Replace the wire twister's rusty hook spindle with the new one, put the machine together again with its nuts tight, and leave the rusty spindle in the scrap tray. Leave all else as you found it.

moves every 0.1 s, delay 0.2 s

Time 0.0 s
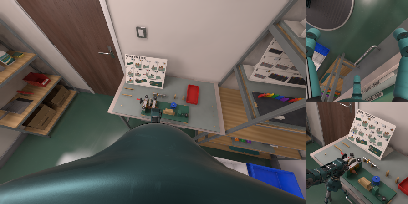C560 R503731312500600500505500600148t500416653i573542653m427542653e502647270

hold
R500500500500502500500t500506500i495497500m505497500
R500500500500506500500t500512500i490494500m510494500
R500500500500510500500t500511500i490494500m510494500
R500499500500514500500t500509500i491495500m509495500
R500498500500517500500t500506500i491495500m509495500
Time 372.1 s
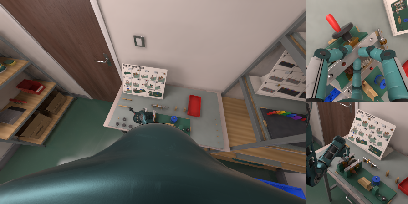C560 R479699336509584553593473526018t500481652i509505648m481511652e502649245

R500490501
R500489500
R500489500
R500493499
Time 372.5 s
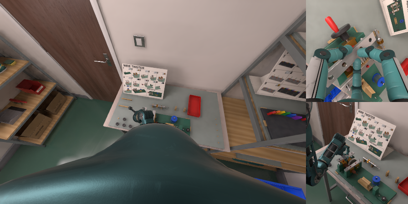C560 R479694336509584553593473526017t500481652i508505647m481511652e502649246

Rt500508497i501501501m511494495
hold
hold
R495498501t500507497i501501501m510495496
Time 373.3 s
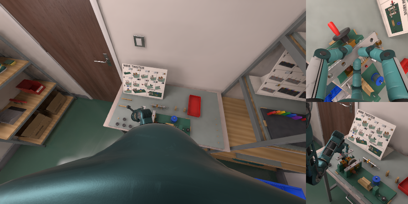C560 R476691337510584553593473526019t500480652i510506649m481511652e502649247

R474500510t500509496i497498498m512494494
R475500510t500510496i495497498m513493494
R476499510t500511496i495497498m514493494
R477499511t500511495i496498498m515492493
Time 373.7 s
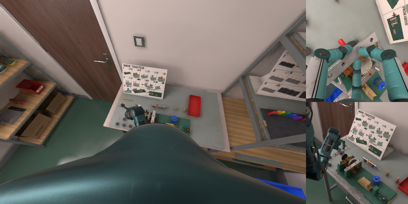C560 R465691341510584553592472526018t500480652i510506648m481511652e500649253

R479500513t500510496i499500500m513493494
R478500515t500508497i503502502m510495496
R478500515t500506498i506503503m508496497
R478500515t500504498i506504503m506497497
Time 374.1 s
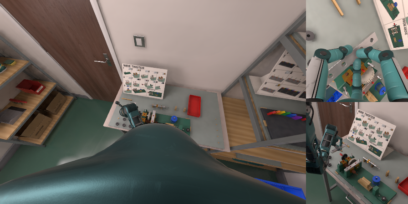C560 R455691346510584553592473526015t500481652i506504647m481511652e496649261

R478500516t500504499i506503503m505498498
R478499517t500503499i505503502m504498498
R480499518t500504498i502501501m505498498
R481500519t500504498m505498498
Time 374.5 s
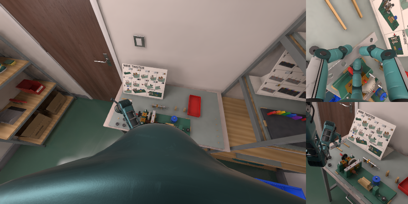C560 R445692352510584553592472526021t500480653i513508650m481511652e490646269

R482501520m506498498
R484501520t500506497i497498498m509496496
R484500520t500508496i495497497m511495495
R484500519t500508497i495497497m512494495
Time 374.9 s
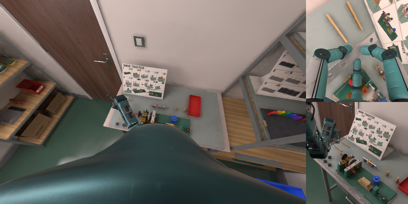C560 R436692361510584553592472526022t500480653i514508651m481511652e484643278

R485501519t500510496i494497497m514493494
R486501521t500512495i494496497m517492492
R486501523m515492493
R486501523t500510496i499500500m513493494
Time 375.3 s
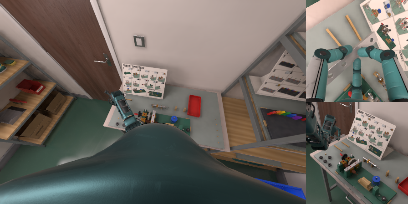C560 R430693369510584553592472526017t500481652i508505647m481511652e477637287

R487501522t500508497i503502502m511495495
R490500518t500506497i506503503m509496496
R493500513t500505498i507504503m507497497
R496500507t500504498i506503503m506498498
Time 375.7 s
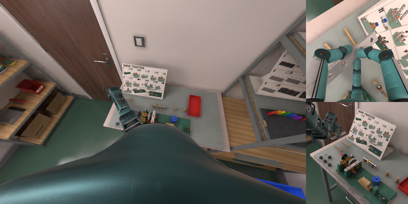C560 R424693379510584553592472526016t500480653i507504647m481511652e471628297

R499499502t500505498i503502501m507497497
Rt500508497i498499499m510495496
Rt500510497i495497498m512494495
Rt500510496i495497497m513494494
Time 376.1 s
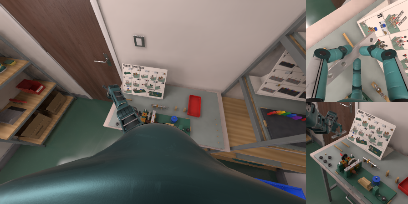C560 R422693382510584553592473526021t500480653i513507650m481511652e468623302

R500504500t500509496i497498498m512494494e500504500
R500511500t500506497i502501501m509496496e500512500
R500519500t500505498i505503503m507497497e500518500
R500525500t500504498m506498498e499519501
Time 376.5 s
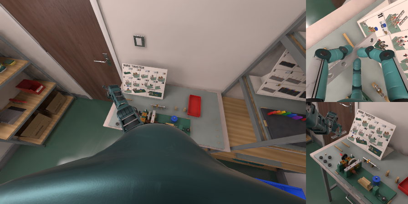C560 R422694382509584553593473526017t500481653i508505647m481511652e468622302

R500525500i504502502m506498498e498518502
R500522500m506498498e499519501
R500520500t500506498i499500500m508497497e500520500
R500520499i498499499m509496496e500521500
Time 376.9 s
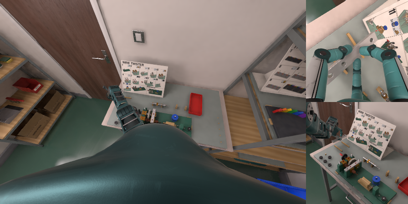C560 R422695382510584553593473526021t500480653i513507650m481511652e468621302

R500519500t500507497i497498498m510495495e500521500
R500519500m510496496e500522499
R500515500t500506498i500500499m508497497e501524498
R500508500t500507497m509496496e501518497
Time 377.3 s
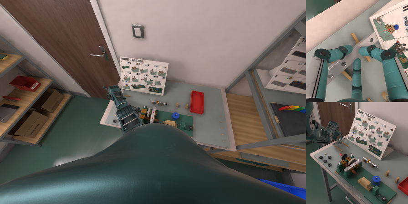C560 R422695382509584553593473526019t500480653i511506649m481511652e467621303

Ri499500500m510496496
Rt500508497m511495496
R501500499t500509496i497498499m512495495
Rt500508496i498499499m511495495
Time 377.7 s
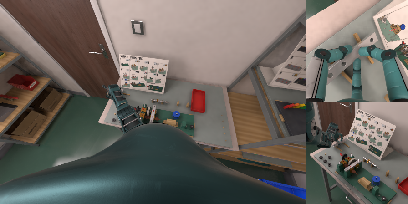C560 R422693382509584553593473526019t500480653i511506648m481511652e468623302

Rt500507497i501500500m510496496
R500503500t500506498i502501502m509497497
R500506500m509496497
R500507500i501501501m509497497
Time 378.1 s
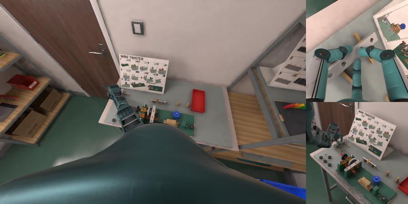C560 R422693382509584553593473526018t500481652i509505648m481511652e468623302

R500506500t500505498i502501501m507497497
R500504500t500504499i503502501m506498498
R500503500t500503499i504502501m505499498
Rt500502499i504502501m504499498
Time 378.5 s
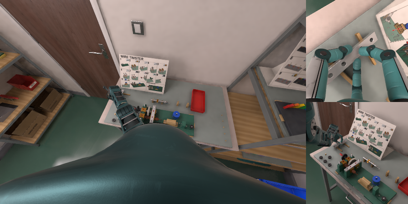C560 R422696382510584554592473526020t500480653i512507650m481511653e467622303

Ri503502501m503500499
Rm504499499
Rt500506498i497498499m508497497
Rt500507497i494497497m510496496
Rt500503499i498499499m504498498
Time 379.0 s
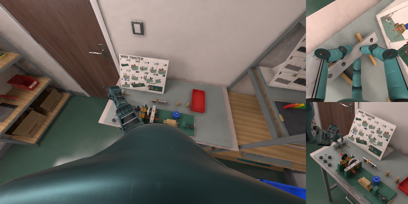C560 R422696382509584554593473526024t500480653i516509651m481511652e467621303

Rt500499500i503502501m499500500
Rt500498500i505503502m499501500
Rt500498500i505503501m498501500
Rt500497500i504502501m498501500
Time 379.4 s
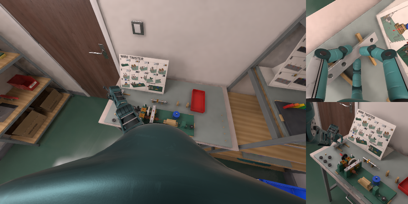C560 R422696382509584554593473526022t500480653i513508650m480511652e467621303

Rt500496500i504502500m496502500
Rt500494500i505503501m496503500
Ri505503501m498501500
hold
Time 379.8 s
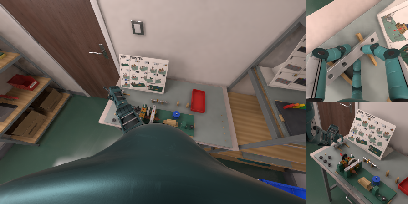C560 R422697382509584553593473526031t500476653i519511651m478513652e467621303

hold
R500494501i502501500
R499486500
R500487500
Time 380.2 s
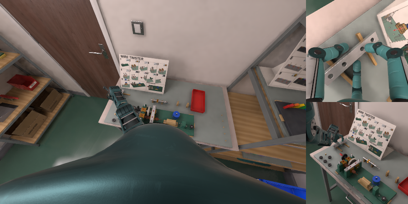C560 R422697382509584553593473526039t500472653i523513652m476514652e467621303

hold
R501499500
R500500500
hold
